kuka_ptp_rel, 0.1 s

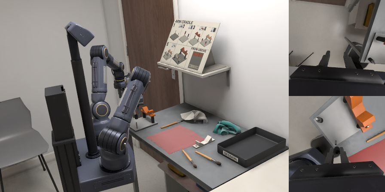R joints -47 59 29 80 -35 70 11, 281 229 105, 0 0 -100, 96 -27 0, 18. L joints 8 11 -53 98 -2 58 -43, 266 549 121, 0 -1 -100, 26 -96 0, 43. Torso joints 430. Base. Camera -104 -1548 913, 23 91 -35, 95 -28 -11

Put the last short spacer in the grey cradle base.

R: PTP_REL {A1 -0.18, A2 0.51, A3 -0.08, A4 -0.44, A5 -0.07, A6 0.02, A7 -0.12}
R: GRIP(10.5)
